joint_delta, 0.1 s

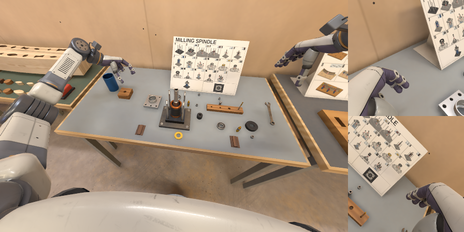R joints 67 57 -31 101 68 -96 19, 569 -346 293, 0 0 -100, 99 17 0, 96, tips 15 -12 123, 21 106 124, 4 106 125, -13 107 122, -28 104 102. L joints 66 47 -47 55 100 -72 -11, 678 343 144, -16 -49 -86, -95 31 0, 77, tips 15 0 124, 24 -93 126, 6 -93 125, -10 -40 67, -21 -39 60. Torso joints 606. Camera 124 10 550, 61 8 -79, 13 -99 0

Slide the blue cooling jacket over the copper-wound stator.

R500500500499500500499500t500500500i500500500m500500500r500500500l500500500 L528513481490430521507501t500500500i500500500m500499500r500500500l501500500
